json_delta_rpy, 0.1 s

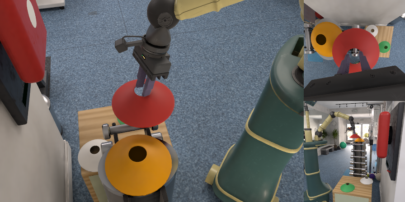R 506 -409 1302, 22 -13 -97, -50 -87 0, 28. Camera 921 -117 1840, -55 -35 -76, -54 84 0

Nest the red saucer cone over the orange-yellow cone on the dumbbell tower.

{"arm": {"position": {"x": 3.5, "y": 1.5, "z": -0.1}, "grip": 0.31}}
